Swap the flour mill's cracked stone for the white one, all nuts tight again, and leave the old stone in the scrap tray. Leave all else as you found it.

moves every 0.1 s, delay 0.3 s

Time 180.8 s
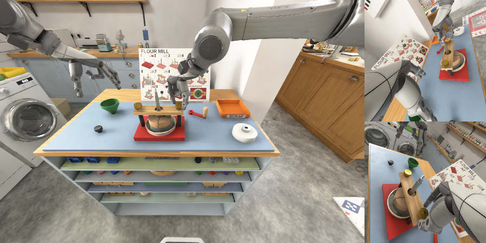C539 R496558351500600499442501582021t514524634i516577635m507547578r489545569e594495310 L425548355500600500422500437104t509510633i525388635m507387635r489457571e359510266

R501499499501545499500
R501499499501545499500
R501499499501544499500
R501498499500544499500e453493501
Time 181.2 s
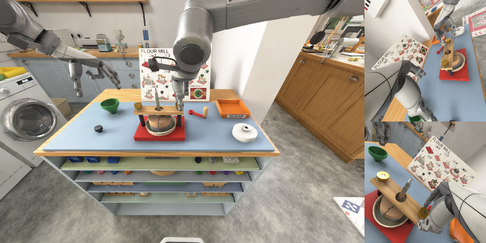C539 R497558351498600499500501600022t514524634i516578635m507546580r489543571e578484307 L425548355500600500422500437104t509510633i525388635m507387635r489457571e359510267

R501499499500544499500
R501499499500545499500
R501500498500544499500
R501499498500537499500
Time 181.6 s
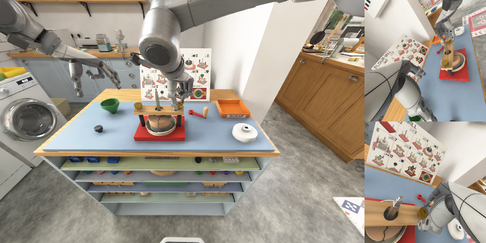C539 R498558350498600500559501581022t514524634i516578635m507546580r489543571e560481307 L426548355500600500422500437104t509510633i525388635m507387635r489457571e359510267

R501499499500526499500
R501499499500514500500
hold
hold
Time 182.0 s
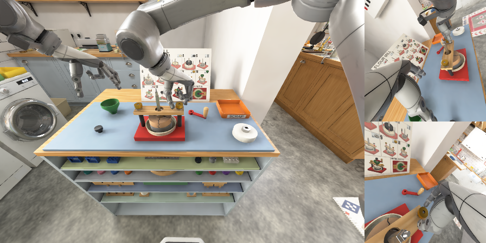C539 R498558350499600501593500537022t514524634i516578635m507546580r489543571e549484310 L426548355500600500422500437104t509510633i525388635m507387635r489457571e359510267

hold
Ri500501500
Rt501504500i500498500
Rt501505500i500497500
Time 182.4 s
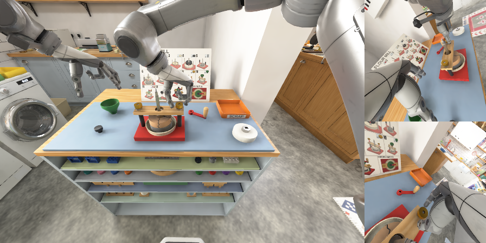C539 R498558350499600501596500529022t514524634i516578635m507546580r489543571e549484310 L426548355500600500422500437104t509510633i525388635m507387635r489457571e359510267

hold
Rt501504500i500497500
Rt501504500i500497500
Ri500497500
Rt500499500i500497500
